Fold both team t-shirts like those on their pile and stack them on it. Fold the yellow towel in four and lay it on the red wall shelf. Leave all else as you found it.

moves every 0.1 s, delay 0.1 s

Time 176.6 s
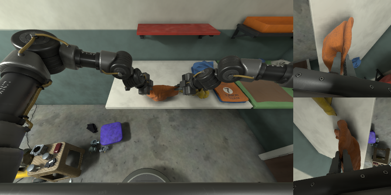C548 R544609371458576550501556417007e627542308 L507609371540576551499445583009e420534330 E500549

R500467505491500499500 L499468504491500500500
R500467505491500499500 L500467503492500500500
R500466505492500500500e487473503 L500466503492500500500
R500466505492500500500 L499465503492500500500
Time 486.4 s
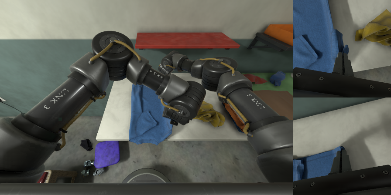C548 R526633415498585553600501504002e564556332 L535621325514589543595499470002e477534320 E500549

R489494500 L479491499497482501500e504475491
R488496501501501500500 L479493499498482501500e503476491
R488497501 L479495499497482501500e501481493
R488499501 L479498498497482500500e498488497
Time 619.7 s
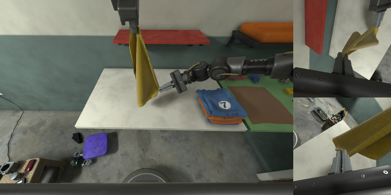C548 R516598353413549492454427551004e618536314 L488529360500583556499556417003e437467284 E500549

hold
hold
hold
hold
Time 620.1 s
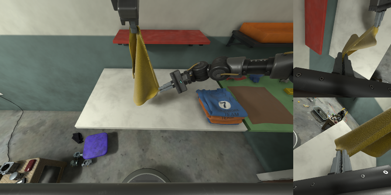C548 R516598353413549492454427551004e618536314 L488529360500583556499556417003e437467284 E500549

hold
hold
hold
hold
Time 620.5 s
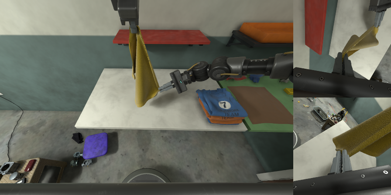C548 R516598353413549492454427551004e618536314 L488529360500583556499556417003e437467284 E500549

R506500500499500496500 L495502498498501498500
R512497498498500493500 L490508497495501497500
R518493496498499489500 L483514495492501496500
R521491493498499486500 L479519492490502496500
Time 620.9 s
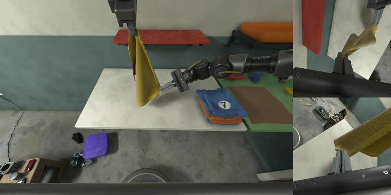C548 R519597353416553491450430551004e618533314 L486531359502585553499553415003e434468285 E500549

R521488492498498484500 L477523490489502495500
R521487492497498484500 L478525489488502495500
R520487492497497484500 L480526489488502495500
R519488492498497484500 L482526490488502496500
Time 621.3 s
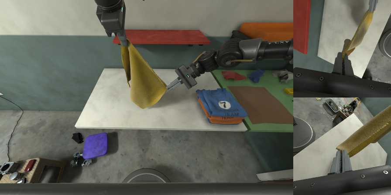C548 R526593350426567488438441552004e617521311 L479539356508590542500542409003e422471289 E500549

R516488491498497484500 L484528490487502496500
R513487490498497485500 L485528489488502496500
R510487489498497485500 L487528487489502496500
R507487488497497485500 L487528486491501496500
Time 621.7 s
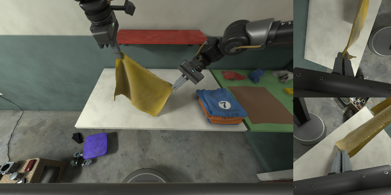C548 R533588347444581483425458550004e612509308 L472551352515596525499526403003e412477294 E500549

R506487487497498484500e477475498 L487528485491500497500
R506487487497498484500 L486528485491500497500
R506487487497497485500 L487529484491501497500e480515506
R507487486497497485500 L488531482492501497500
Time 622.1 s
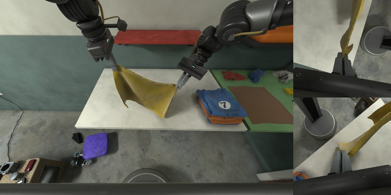C548 R536583342462590479416476549004e604499307 L467562346519597514499514401003e403483298 E500549

R507486484497497485500 L489532480492500497500
R506485483498497485500 L490530480492500497500
R504488486498497488500 L492525484493500497500
R503492490498498491500 L495518489495501498500
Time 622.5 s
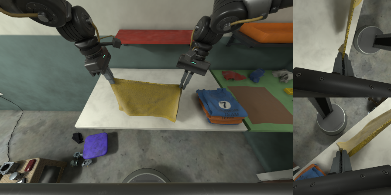C548 R538578336481595475412494546004e594489304 L462574339523597504499504400003e396490300 E500549

R502497495 L498509495497500499500
R502499498
R502500499500500499500
hold
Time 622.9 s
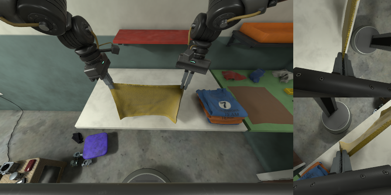C548 R539576334486595473411500545004e589486303 L462577337525597500499500400003e393494301 E500549

hold
hold
hold
hold
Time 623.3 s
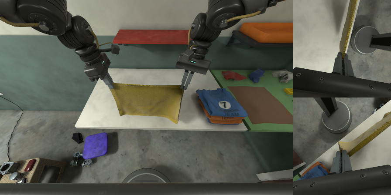C548 R539576334487595473411500545004e589486303 L462577337525597500499500400003e393494302 E500549

hold
hold
hold
hold
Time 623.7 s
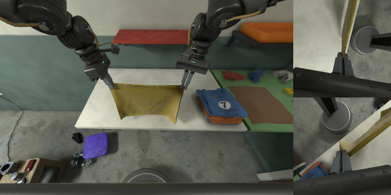C548 R539576334487595473411500545004e589486303 L462577337525597500499500400003e393494302 E500549

hold
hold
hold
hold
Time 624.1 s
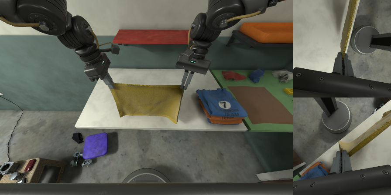C548 R539576334487595473411500545004e589486303 L462577337525597500499500400003e393494302 E500549

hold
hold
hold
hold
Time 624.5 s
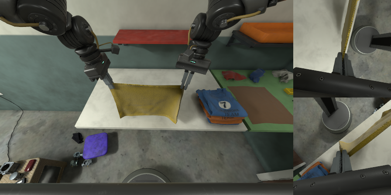C548 R539576334487595473411500545004e589486303 L462577337525597500499500400003e393494302 E500549

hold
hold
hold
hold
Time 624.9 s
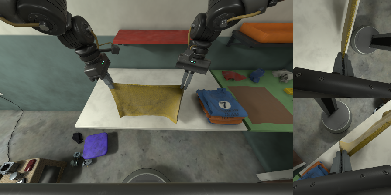C548 R539576334487595473411500545004e589486303 L462577337525597500499500400003e393494302 E500549

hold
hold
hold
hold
